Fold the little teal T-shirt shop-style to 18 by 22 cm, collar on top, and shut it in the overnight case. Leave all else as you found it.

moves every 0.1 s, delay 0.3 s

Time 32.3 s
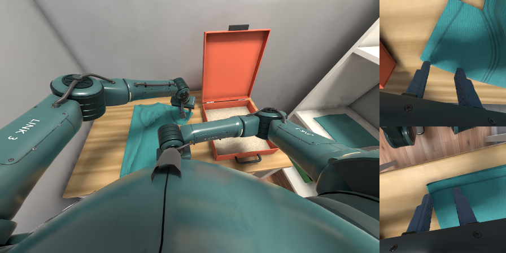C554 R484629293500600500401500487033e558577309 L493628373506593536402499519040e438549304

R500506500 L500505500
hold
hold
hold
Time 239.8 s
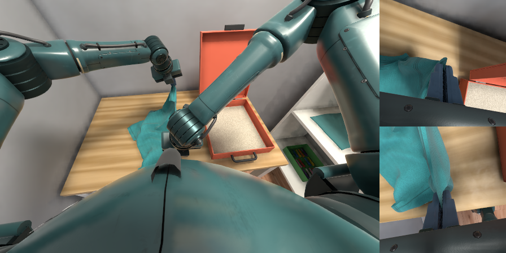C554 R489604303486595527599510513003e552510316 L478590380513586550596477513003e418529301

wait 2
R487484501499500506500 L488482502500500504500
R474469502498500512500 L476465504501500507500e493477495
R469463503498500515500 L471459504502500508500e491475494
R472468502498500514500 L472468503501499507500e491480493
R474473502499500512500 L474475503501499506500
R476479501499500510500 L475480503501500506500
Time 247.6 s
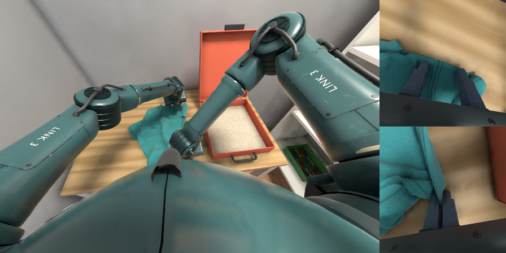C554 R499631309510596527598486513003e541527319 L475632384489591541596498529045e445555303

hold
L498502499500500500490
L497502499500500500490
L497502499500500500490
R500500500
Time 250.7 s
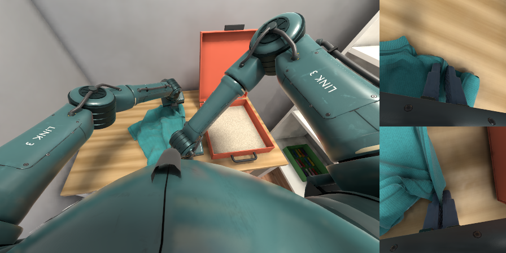C554 R499631309510596527598486513003e541527319 L472632384489590541596498529005e441554303

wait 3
L500492505501500500500
L501481510503501499500
L504473513504502498500
L505473512503503498500
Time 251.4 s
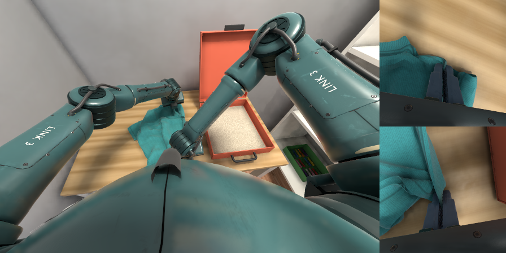C554 R499631309510596527598486513003e541527319 L472632384489590541596498529004e441554303

L505473512503503499500
L504475512504502499500
L502484507
hold
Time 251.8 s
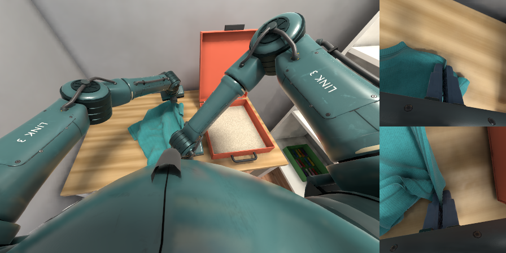C554 R499631309510596527598486513003e541527319 L473622389493589546597495525004e440549304

hold
hold
hold
hold
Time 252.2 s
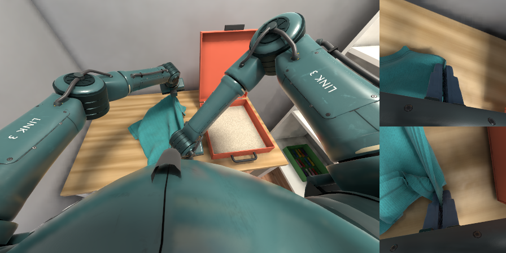C554 R499631309510596527598486513003e541527319 L474616391494587548597493524004e439547304

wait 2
R493486497499500505500 L496491500501501500500
R487472494499500511500 L491481499501502500500
R484464493499499514500 L488475498502502501500
R485465493498499513500e522479498 L488477497502502502500e480480501
R483466494498499513500e518480496 L486477498502502502500
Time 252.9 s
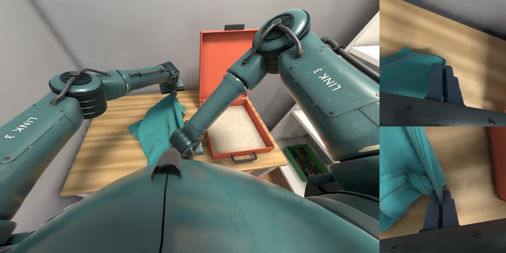C554 R496626307503596526599494513003e545524319 L472613391494587549597493523004e435544304

R482466495498499512500e518483496 L485477498501501502500
R481467495498499512500e517486496 L484477497501501502500
R481467495499500512500e515487496 L484477498501501503500
R481467494499500512500e513488496 L483476498501501503500
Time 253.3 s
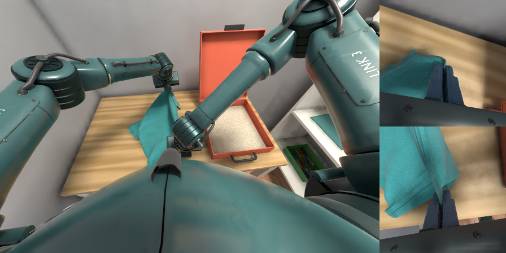C554 R489611305484596524598512515003e553516318 L467603390493585551598495520004e427536304

R481467494499499511500e511489496 L484475498500501503500
R480467495499499510500e509490496 L482474497500500503500
R480468495499499510500e508491496 L481474497500500503500
R479468495499498510500e507491496 L479473497500500503500
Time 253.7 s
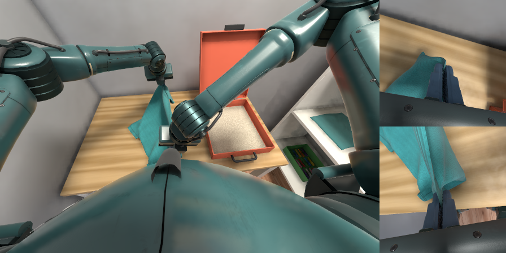C554 R480596302467592522594530515003e559511317 L459592388490585552598500519004e421530302

R479468495499498510500e505491496 L478472498500499504500
R477467496499499510500e502492496 L475471498499499505500
R475467495499499510500e499492497 L474471498499499506500
R474468496499498510500e497493497 L471470498499498506500
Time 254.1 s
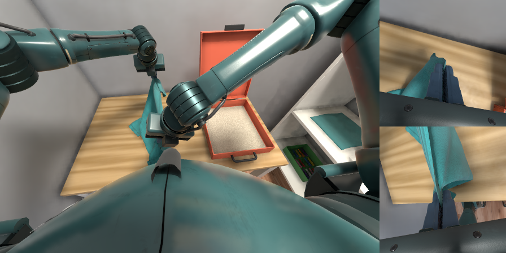C554 R473584301455587520589542516003e561507315 L452582387487584552598504519004e415523300

R474468496499498509500 L470470497500498507500
R475468496499498509500 L469471496500497507500
R475467495500498509500 L469471496500497507500
R477468495500498508500 L470472495500497507500
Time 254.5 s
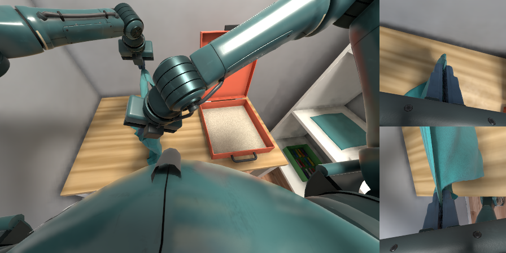C554 R462571299444581517583554517003e560504313 L441570385478583551597512521004e411517296

R477469496500499507500e492491496 L470472495500498507500
R478471497500499506500e491491496 L470472496500498507500
R479472497500498506500e491492496 L470473496500497507500
R481474497500498505500 L471475496500497507500
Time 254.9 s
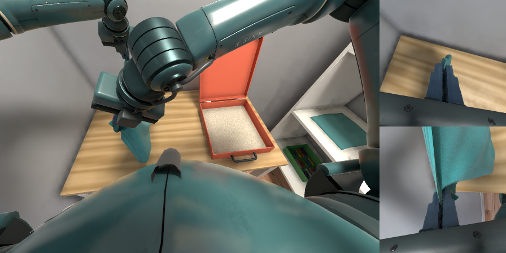C554 R452558297435574515575563519003e557501312 L428558383469581550595522524004e406511293

R482476498501498504500 L472477497500497506500
R483477498501498504500 L472478497500497505500e496489493
R483477498501499504500 L472478497500497505500
R484478498500499504500 L472477496500497506500
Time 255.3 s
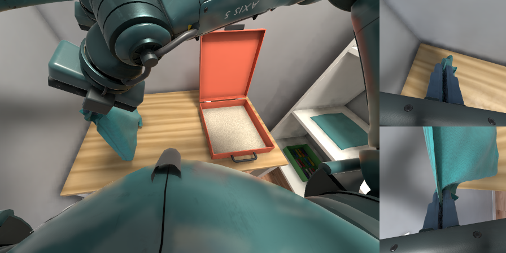C554 R444547296429569514570568521003e553498311 L417548381460578548591530528004e404507289

R485480498501498504500 L472478496500497506500
R485482499501498503500 L472478497500497505500
R485482500501498502500 L473479498500497505500
R486483500501498502500 L473480498501497505500
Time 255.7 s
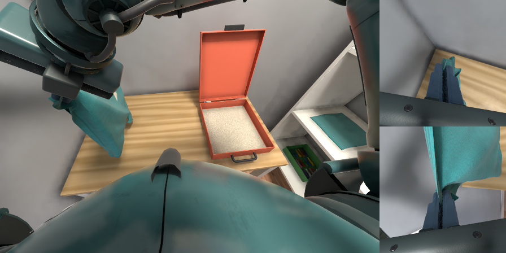C554 R436537295425565512565572523003e550497310 L404538379452575545587537532004e402503286

R488486500 L475482499501497505500
R493492500501499501500 L484488499
R498497500
hold
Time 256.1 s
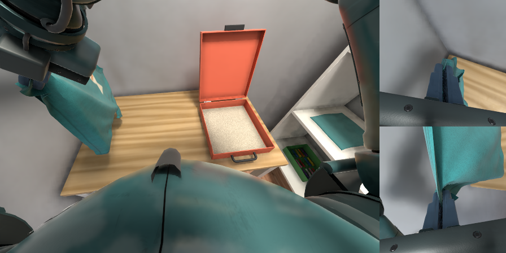C554 R431531295423563511563573525003e545496309 L395530378446572544584542535004e401501284

L499500502
hold
R500501500
hold
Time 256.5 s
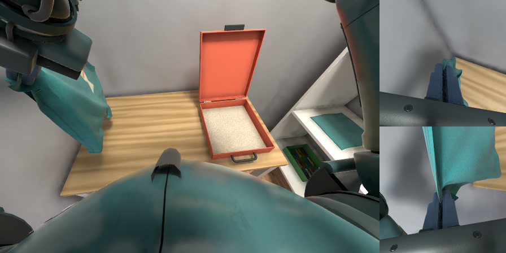C554 R430530295423562511563573526003e545496309 L393529377445571543583543535004e400501284

hold
hold
hold
hold
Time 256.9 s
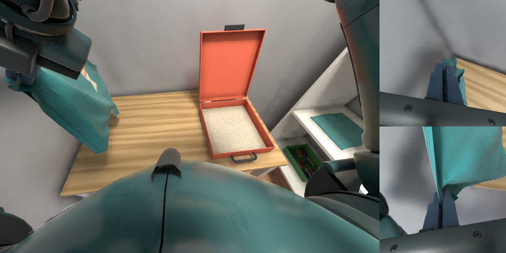C554 R430530295423562511563573526003e545496309 L393529377445571543583543535004e401501284

hold
hold
hold
hold
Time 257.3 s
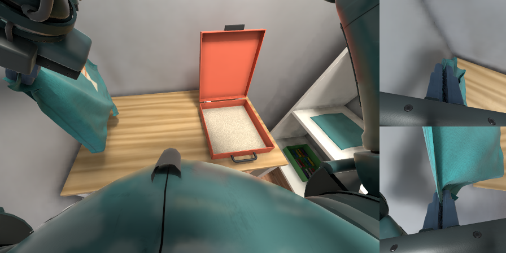C554 R430530295423562511563573526003e545496309 L393529377445571543583543535004e401501284

hold
hold
hold
hold
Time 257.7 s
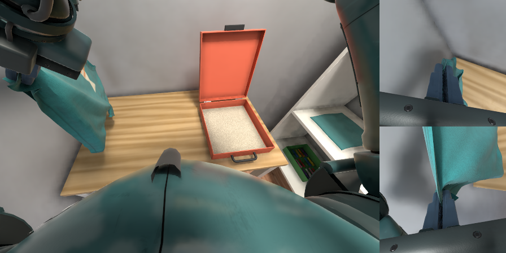C554 R430530295423562511563573526003e545496309 L393529377445571543583543535004e401501284

hold
hold
hold
hold
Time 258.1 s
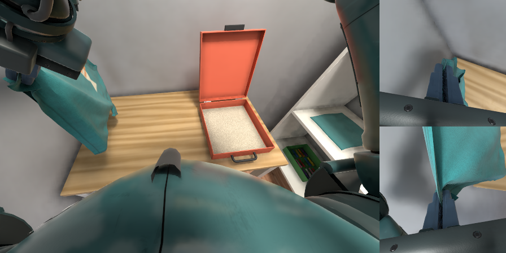C554 R430530295423562511563573526003e545496309 L393529377445571543583543535004e401501284

hold
hold
hold
hold
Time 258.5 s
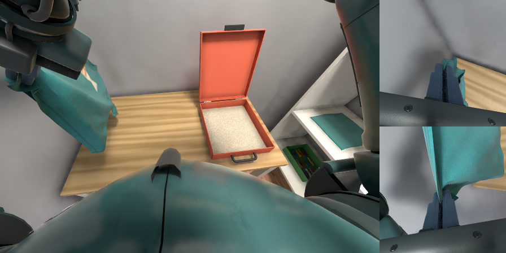C554 R430530295423562511563573526003e545496309 L393529377445571543583543535004e401501284

hold
hold
hold
hold
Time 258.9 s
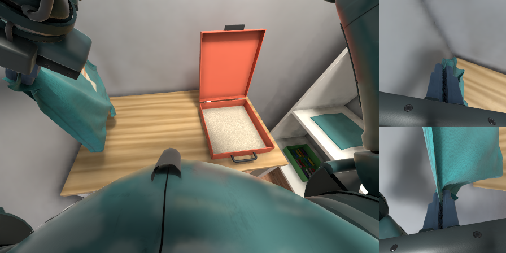C554 R430530295423562511563573526003e545496309 L393529377445571543583543535004e401501284

hold
hold
hold
hold
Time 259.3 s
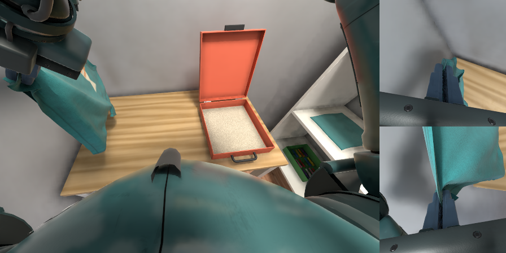C554 R430530295423562511563573526003e545496309 L393529377445571543583543535004e401501284

hold
hold
hold
hold
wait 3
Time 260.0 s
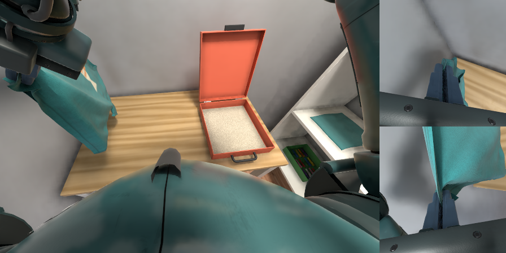C554 R430530295423562511563573526003e545496309 L393529377445571543583543535004e401501284

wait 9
R501508499498502499500 L508509503499503499500
R501515498497503499500 L516518505498506498500
R501519497496504499500 L520523506498507498500e501505503
R502519497496504499500 L520522505498507497500e501504503
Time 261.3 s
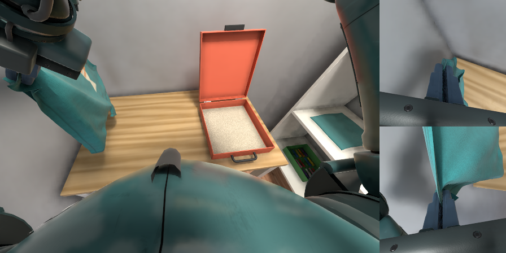C554 R430531295423563511563574524003e545496309 L394530378446572544584542534004e401501284

R503519497496504499500 L521521504498507497500
R503519497497504499500 L522522504498507497500
R503520498497503498500e498501500 L523523505499507496500
R503521499497503498500 L523522505499506496500
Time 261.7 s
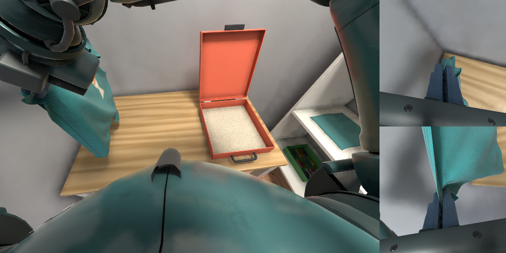C554 R430538294424564512565574517003e544497310 L403539379453575546588540524004e401503285

R503519499497503498500 L523522505499505496500
R503520499 L523522505499504496500
R503519500499501498500 L523521505500503496500
R503519500499501498500 L523521505500502496500
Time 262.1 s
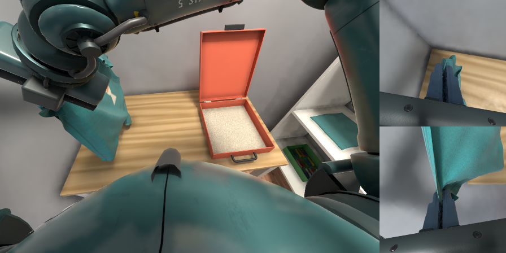C554 R431545293426566512567573511003e543498310 L412548381461579548592536516004e401507288

R504518500500501498500 L522521504501502496500
R506519500500500498500 L522521504501501495500e507506507
R508519500500500497500 L522521504501500495500
R510519501501500496500e502501501 L522521504501500495500
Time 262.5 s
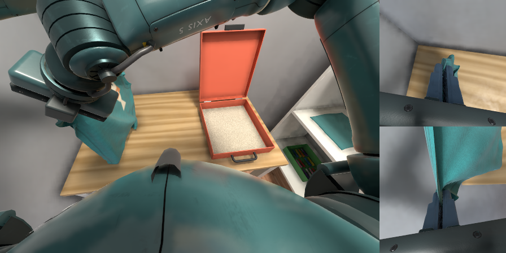C554 R433554293428568513570571509003e542501311 L422557383468581550595530513004e403511291

R514519501501500495500e503499500 L522520504501500495500
R517519501501500495500 L523520504501500495500
R520519501501500494500 L524519504501500495500
R522518502501500493500 L524520504501501494500
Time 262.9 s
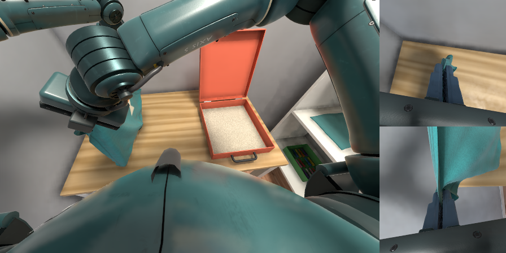C554 R437561294432572513573568510003e542502312 L431565384473582550596523513004e407514294

R524519503501501492500 L523520503501500494500
R525520503501501491500 L524521502501500494500
R527520503501500490500e508496499 L525519503501500494500
R530519503502500490500e509495498 L524518503501500493500
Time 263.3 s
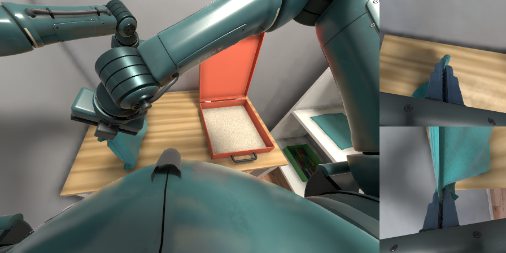C554 R447570295440578515580559510003e546503313 L442574386480584551598515514004e410519297

R532519504502500490500e511496499 L524519503502500493500
R534520504502500489500e511497499 L524520503502500493500
R535521504501500488500e510497499 L526521504501501493500
R536521505502500488500e510498499 L526520505501500493500
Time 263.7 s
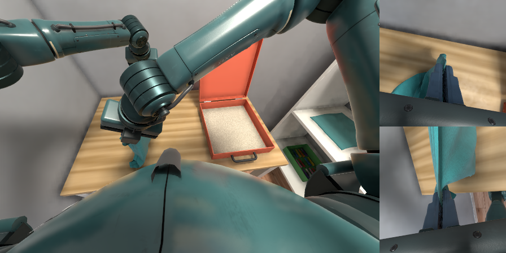C554 R458577297450585517586549511003e550502313 L451581387487585552599506514004e414523299

R537521505502500488500e510499500 L526519504501500492500
R535520505502500489500e508498499 L524518504501500493500
R522513504501500492500e504499500 L515512503501500495500
R509505502 L505505501501500498500
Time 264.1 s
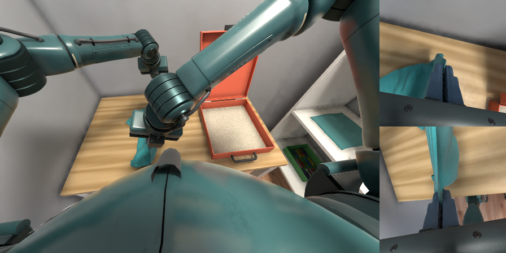C554 R472586299464591519593534513003e554502313 L461590388496585553599496514004e418529302

hold
hold
L500500501
hold
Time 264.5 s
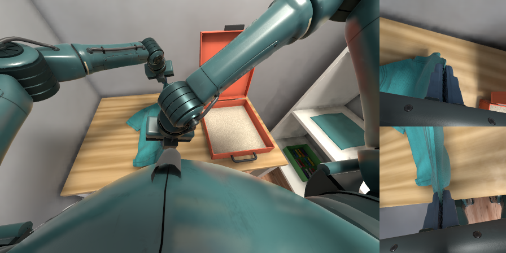C554 R478590300470593520595528513003e556502313 L465593389500584554599491514004e420532302

hold
hold
hold
hold
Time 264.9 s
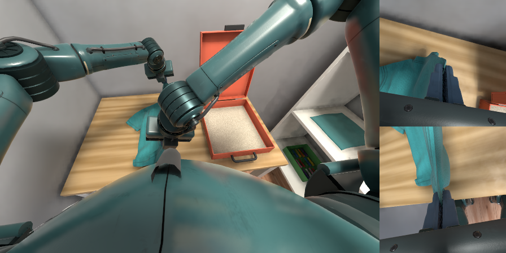C554 R478590300470593520595528513003e556502313 L465593389500584554599491514004e420532302

hold
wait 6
R496495497496499501500 L496496500500500501500
R491490496491498502500 L492492500500500502500
R489488495489497502500 L489489500500500502500
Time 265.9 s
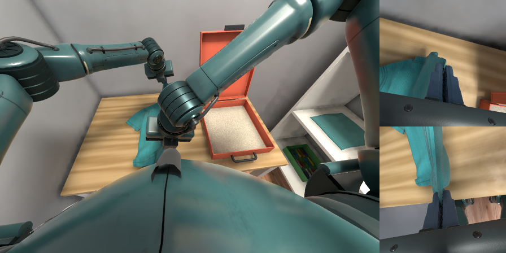C554 R478589300470593520595527513003e556502313 L465593389500584554599491514004e420532302

R489488495489496502500 L489490499500500502500
R489488495489496502500 L489490499500500502500
R488487496489496502500 L490490499500500503500
R489487496489496502500 L490489499500500503500
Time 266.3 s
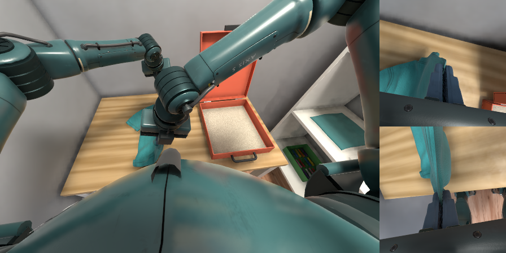C554 R474585298468594506594532513003e558504314 L461589388498585553599494514004e418529301

R489487496489496502500 L489490499500500503500
R490488496489496501500 L489490499
R490488496489496501500 L489490499500500502500e495491497
R490488496489496502500 L490489499500500502500
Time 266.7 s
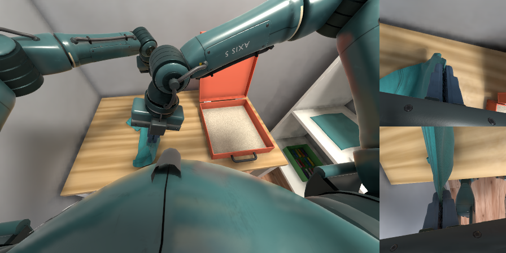C554 R470580296465593489592536513003e560509316 L457585388494585553599498513004e416527300

R491489496490496502500 L491490500500500503500
R494493497493497501500 L494494500
hold
hold
